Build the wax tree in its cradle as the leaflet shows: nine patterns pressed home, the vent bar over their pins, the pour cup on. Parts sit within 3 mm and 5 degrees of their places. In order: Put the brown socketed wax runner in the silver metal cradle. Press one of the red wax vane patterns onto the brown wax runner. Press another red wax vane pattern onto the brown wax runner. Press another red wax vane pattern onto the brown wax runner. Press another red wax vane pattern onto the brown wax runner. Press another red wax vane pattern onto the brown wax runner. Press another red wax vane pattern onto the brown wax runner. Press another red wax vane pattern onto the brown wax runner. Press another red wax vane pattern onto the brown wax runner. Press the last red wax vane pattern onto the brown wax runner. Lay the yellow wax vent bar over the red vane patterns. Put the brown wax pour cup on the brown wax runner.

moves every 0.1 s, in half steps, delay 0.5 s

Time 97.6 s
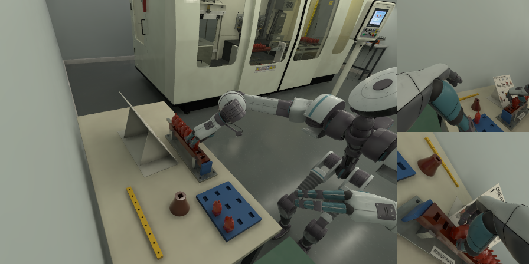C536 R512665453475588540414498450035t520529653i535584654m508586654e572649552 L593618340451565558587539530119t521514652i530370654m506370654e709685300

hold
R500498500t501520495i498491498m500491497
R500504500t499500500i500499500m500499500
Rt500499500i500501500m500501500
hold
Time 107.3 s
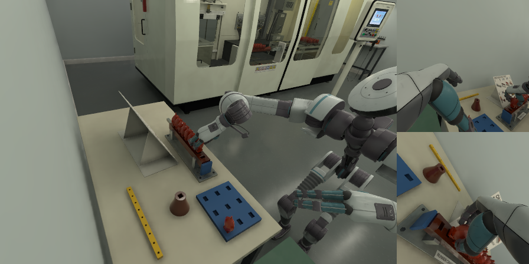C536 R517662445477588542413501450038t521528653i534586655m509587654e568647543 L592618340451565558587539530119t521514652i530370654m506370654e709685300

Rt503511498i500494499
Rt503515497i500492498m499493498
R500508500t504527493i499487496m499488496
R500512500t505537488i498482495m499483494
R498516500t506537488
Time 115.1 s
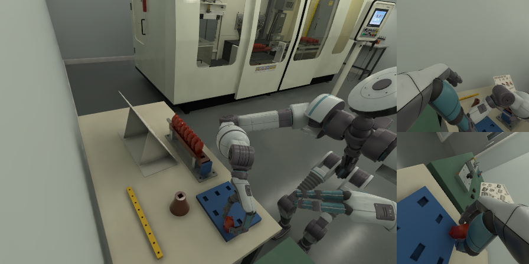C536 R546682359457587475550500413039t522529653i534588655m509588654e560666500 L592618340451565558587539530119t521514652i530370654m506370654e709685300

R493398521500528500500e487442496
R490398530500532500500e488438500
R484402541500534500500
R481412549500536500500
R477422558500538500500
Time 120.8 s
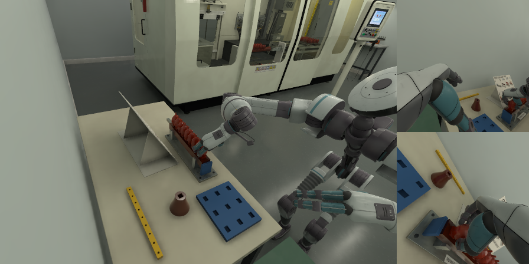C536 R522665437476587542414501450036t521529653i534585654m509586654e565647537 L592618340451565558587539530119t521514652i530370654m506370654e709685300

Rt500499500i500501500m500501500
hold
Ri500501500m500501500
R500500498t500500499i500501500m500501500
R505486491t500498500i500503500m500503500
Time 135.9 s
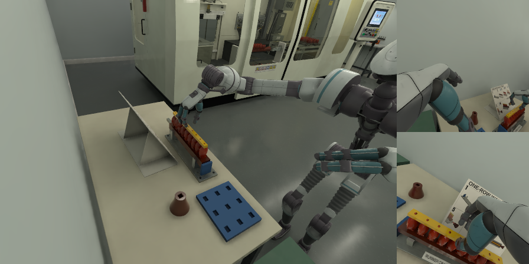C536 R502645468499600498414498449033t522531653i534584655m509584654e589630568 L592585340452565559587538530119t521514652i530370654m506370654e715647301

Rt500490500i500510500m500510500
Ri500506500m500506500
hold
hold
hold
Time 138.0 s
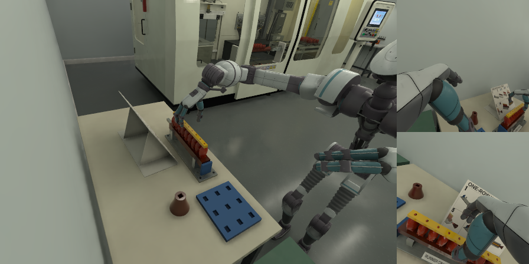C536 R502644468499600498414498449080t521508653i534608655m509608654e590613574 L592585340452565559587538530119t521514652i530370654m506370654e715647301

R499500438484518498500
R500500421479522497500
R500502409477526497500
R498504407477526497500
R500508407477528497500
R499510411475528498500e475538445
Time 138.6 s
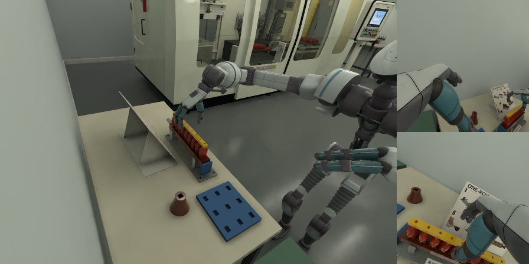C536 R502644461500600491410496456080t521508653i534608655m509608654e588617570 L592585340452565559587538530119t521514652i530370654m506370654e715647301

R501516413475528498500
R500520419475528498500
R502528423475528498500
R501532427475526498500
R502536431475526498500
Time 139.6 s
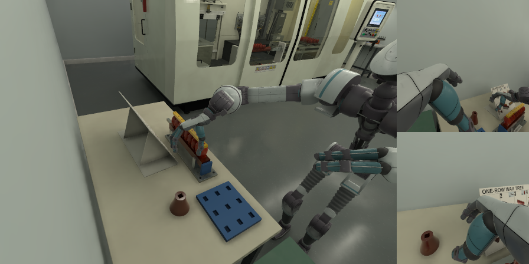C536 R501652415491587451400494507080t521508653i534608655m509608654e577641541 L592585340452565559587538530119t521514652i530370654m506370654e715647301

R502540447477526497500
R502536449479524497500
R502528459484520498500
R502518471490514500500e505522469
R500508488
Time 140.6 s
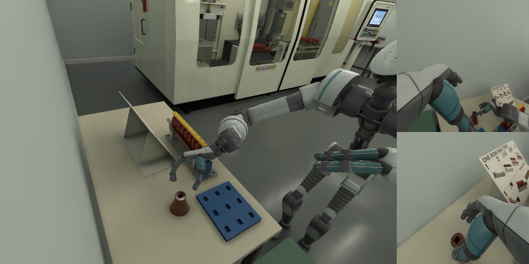C536 R501668390471568432411508546080t521508653i534608655m509608654e580663517 L592585339452565559587538530119t521514652i530370654m506370654e715647301

R500522498487500506500
R501534496479498509500
R501538494473498510500
R501544494471498510500
R500542490473498510500e538542512
R500540486477500510500e533538501
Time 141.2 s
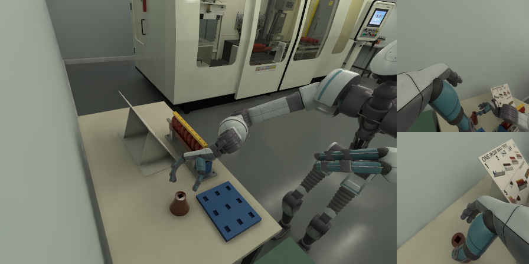C536 R501669389470565430411509546080t521508653i534608655m509608654e582666518 L592585339452565559587538530119t521514652i530370654m506370654e715647301

R495534483481500509500t500503500i500498500m500498500
R493532481485500506500t500506500i500495500m500495500
R493524483486500504500
R497516490t500505500i500495500m500495500
R498504498496502503500t500504500i500495500m500495500
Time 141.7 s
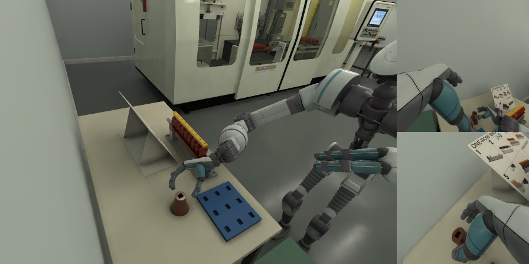C536 R501679387467545417410511542080t521508653i534608655m509608654e591676521 L592585340452565559587538530119t521514652i530370654m506370654e715647301

R500498500t500504500i500495500m500495500
Rt500504500i500495500m500495500
Rt500504500i500495500m501500500
Rt500504500i500495500m500501500
Rt500504500i500495500
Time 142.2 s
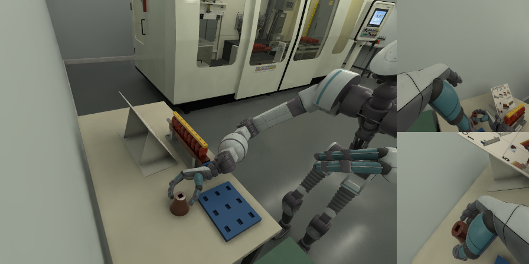C536 R499684383465535413409511540068t522514653i534602655m509602654e596682518 L592585339452565559587538530119t521514652i530370654m506370654e715647301

Rt500504500i500495500
Rt500504500i500495500
Rt500504500i500495500
Rt500504500i500495500
Rt499504500i500500499
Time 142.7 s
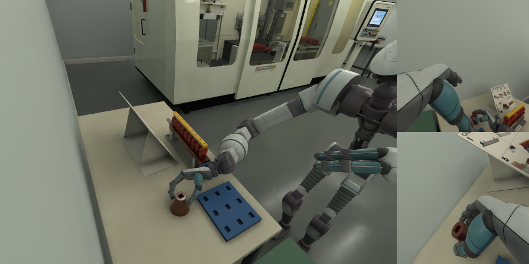C536 R499684383465534413409511541057t522520653i534594655m509600654e596682518 L592585340452565559587538530119t521514652i530370654m506370654e715647301

Rt499500500i500499500
Rt501513498i499492499m500493499
Rt502527493i498484497m500486497
Rt504537488i498479494m500482495
Rm499484496
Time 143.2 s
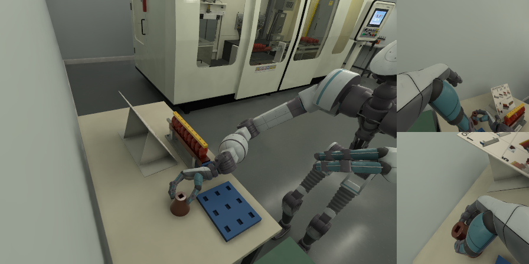C536 R499684383465534413409511541049t522525654i534589654m509600654e596682518 L592585340452565559587538530119t521514652i530370654m506370654e715647301

R500488500t504537488i498478494m499483496
R500474500
R500462500e484482504
R500456502505500503500
R502442510513500508500
R503430522522500515500
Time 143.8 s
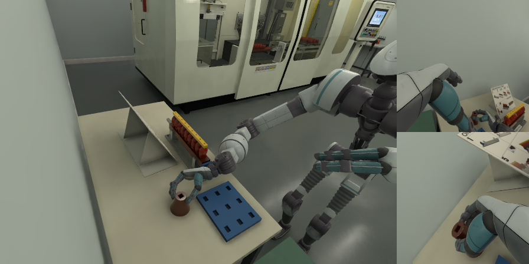C536 R500684383465534413409511541043t521528653i534587655m509596654e596682518 L592585340452565559587538530119t521514652i530370654m506370654e715647301

R502416542527502518500e467448537
R503416560529502520500e468440553
R500420577529502520500e474436569
R499430585529500520500e483438577
R494434592527500518500e491434584
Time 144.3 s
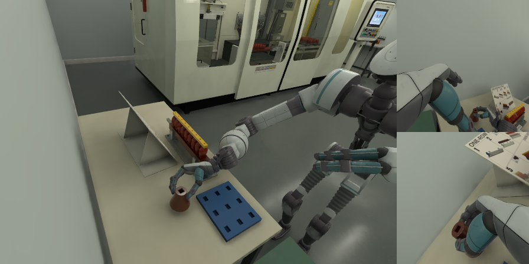C536 R499673384463538415409505542043t521528653i534587655m509596654e591676520 L592585339452565559587538530119t521514652i530370654m506370654e715647301

R492442596525500516500e497434587
R491448599523500517500e504432590
R489456601522502515500e510430592
R487458603522502515500e516426591
R485460603522502515500t505537488e522422590
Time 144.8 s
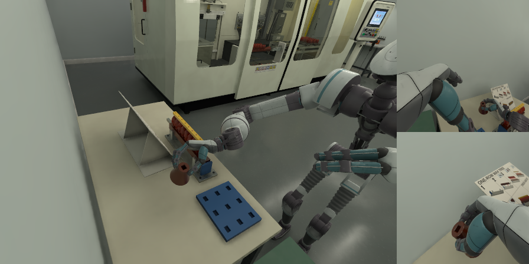C536 R499653403454552428412477541043t521528653i534587655m509595654e585660537 L592585340452565559587538530119t521514652i530370654m506370654e715647301

R485466603520500513500e528418589
R482468606520500513500e531412584
R482474606520502513500e535406582
R480474606518502513500
R480480606518502513500
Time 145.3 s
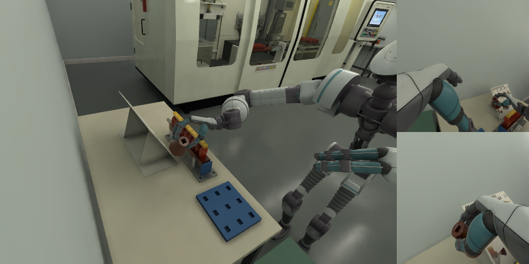C536 R496641429445558440417457535043t521528653i534587655m509595654e588642561 L592585340452565559587538530119t521514652i530370654m506370654e715647301

R478484607520500513500
R476490607520500511500
R474494607518502511500
R474500607518502513500
R472504605520502513500
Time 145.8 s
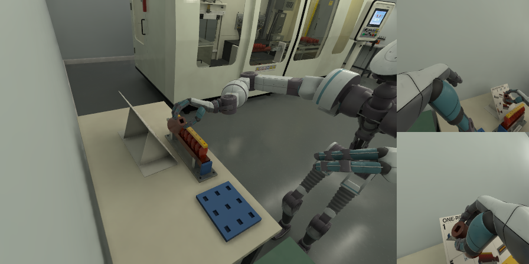C536 R491634457437561451423442527042t523528653i534587655m509595654e598617582 L592585340452565559587538530119t521514652i530370654m506370654e715647301

R471510604520502511500
R469518604520502511500
R467528602520502513500
R469536600518502513500
R468548594518502513500
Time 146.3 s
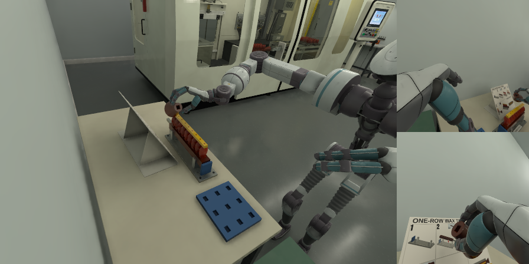C536 R484633486430560462431429516042t523528653i534587655m509594654e608589591 L592585340452565559587538530119t521514652i530370654m506370654e715647301

R467558588518504513500
R469572578518504513500
R472580567518502511500
R474590555518502511500
R476598544516502512500
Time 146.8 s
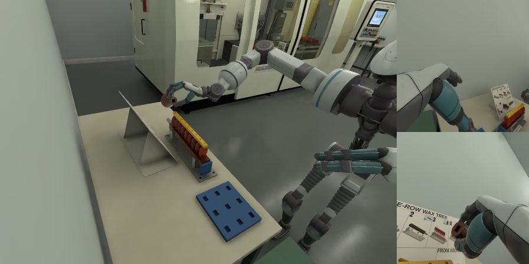C536 R475639513423557473440420504042t523528653i534587655m509594654e612581593 L592585340452565559587538530119t521514652i530370654m506370654e715647301

R481602531514502510500
R485594521511502508500
R489574510509502507500
R495550505507502505500
R498524502
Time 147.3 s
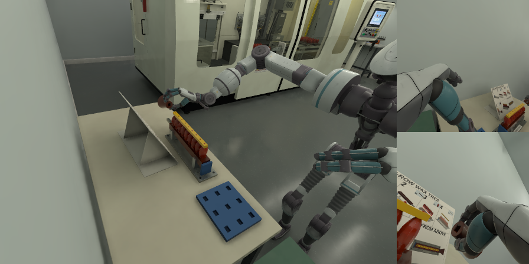C536 R467660532416552483449415491042t523528653i534587655m509594654e608595591 L592585340452565559587538530119t521514652i530370654m506370654e715647301

hold
Rt501537487i497477493m499486496
hold
hold
hold
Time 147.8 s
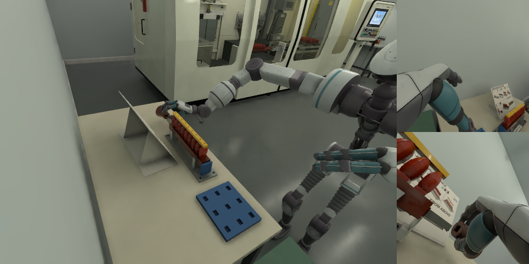C536 R464680536413548488454413484042t524528653i534587655m509594654e605610588 L592585340452565559587538530119t521514652i530370654m506370654e715647301

R505498491504500497500
R509500480505500495500
R511500476505502495500
R511500478
R509498482
R508500487502500500500
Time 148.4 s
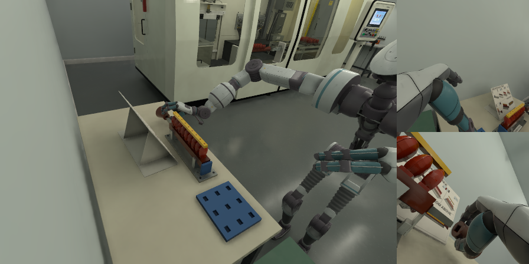C536 R464680536413548488454413484042t523528653i533587655m509594654e605610588 L592585340452565559587538530119t521514652i530370654m506370654e715647301

R508500487
R508500487
R507498491
hold
hold
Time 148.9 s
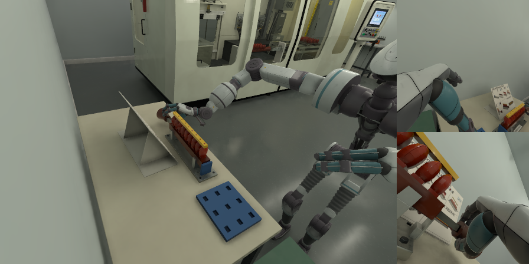C536 R467680531414551491451415482042t523528653i533587655m509594654e605609589 L592585340452565559587538530119t521514652i530370654m506370654e715647301

hold
R508498487498498500500
R518498473498494498500t501537488
R523498464495492497500
R527500462495492497500
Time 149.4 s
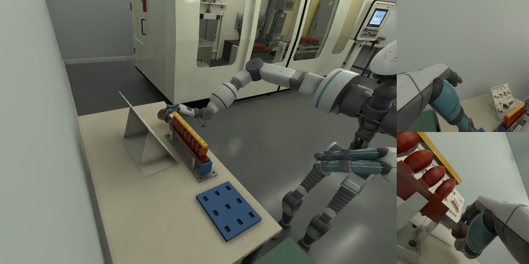C536 R468680529415551491451415482042t523528653i533587655m509594654e605609589 L592585340452565559587538530119t521514652i530370654m506370654e715647301

R525500462495492497500
R525500464497492496500
R518500471t509537488
R515500478
R513500482
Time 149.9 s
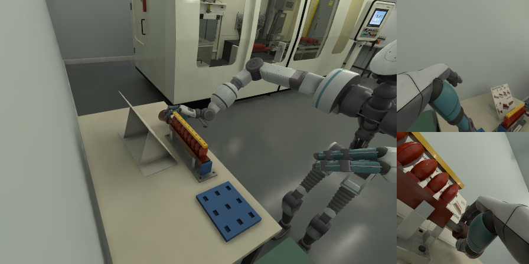C536 R471680523416552486451415482041t517528653i533587655m509594653e605608589 L592585340452565559587538530119t521514652i530370654m506370654e715647301

R512500484
R508500489
R505500493498498498500t510537488m499487497
hold
R503500495
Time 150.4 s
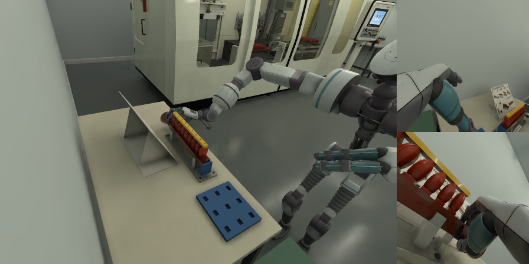C536 R475680517417553483450415481041t517528653i533587655m509593653e605608589 L592585340452565559587538530119t521514652i530370654m506370654e715647301

Rt508529492i499483495m499490498
R501502496t503510499i500494499m500497500
R502502498t500499500i500501500m500500501
Rm500501500
Ri499501500
Rt501500500i500501500m500501500
Rt501498500i500503500m500503500
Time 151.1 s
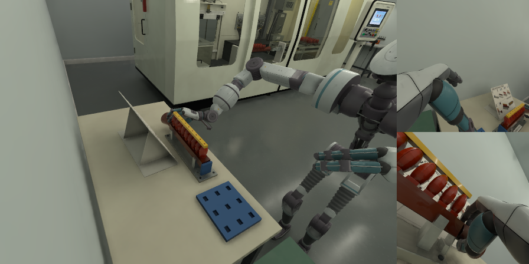C536 R476680516417552483451415481042t518528653i534587655m509594653e605608589 L592585340452565559587538530119t521514652i530370654m506370654e715647301

R500500500t502492500i500508500m500508501
Rt503489500i500511500m500512501
Rt503489500i500511499m500512500
R502498502t502491500i500509499m500509500
R514490510t501495500i500505500m500504500
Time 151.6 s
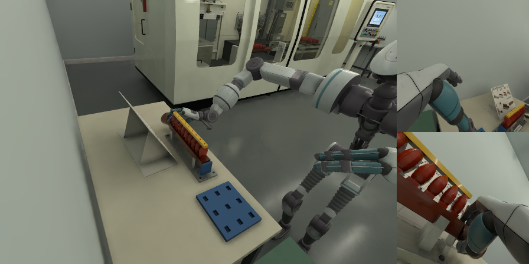C536 R476680515417553482450415482047t517525653i533589655m509596653e605608589 L592585339452565559587538530119t521514652i530370654m506370654e715647301

R527478520m500501500
R536470527m500499500
R541464528m500498500
R541458532m500497500
R540450538m500497500
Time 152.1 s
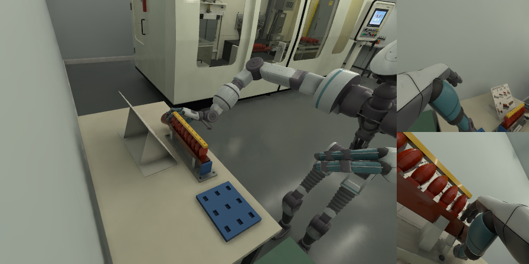C536 R476680516417553482450415482075t521512653i533604654m509611654e606606589 L592585340452565559587538530119t521514652i530370654m506370654e715647301

R535438545m500497500e530412510
R528428550m500497500e536410509
R523436543e531422503
R517458530e520444499
R506480515
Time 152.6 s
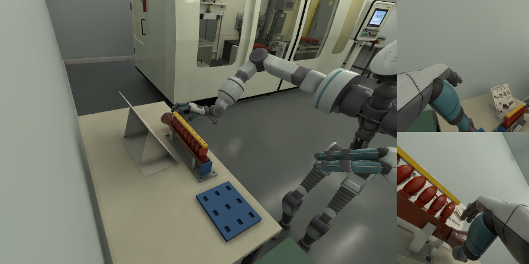C536 R487671523417553482450415482076t521510653i533605655m509609654e610587592 L592585340452565559587538530119t521514652i530370654m506370654e715647301

hold
hold
R500500500
R500500500
R490508502497502494500
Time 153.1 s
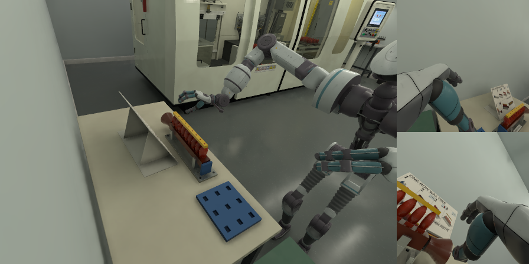C536 R493656533417553482450415482074t521510653i533605655m509606654e616570593 L593585340451565559587538530119t521514652i530370654m506370654e715647301

R474518504494506489500
R455530509489508481500
R442542515486510476500
R437552522484512472500
R439558524484514472500
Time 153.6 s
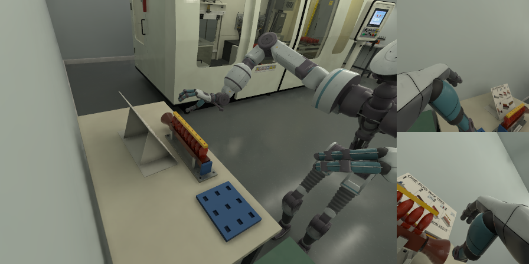C536 R493656534417553482450416482074t521510653i533605655m509606654e616570593 L592585340452565559587538530119t521514652i530370654m506370654e715647301

R448564514486514474500
R460566504488512477500
R475556494491508483500
R486540490494506489500
R495520493
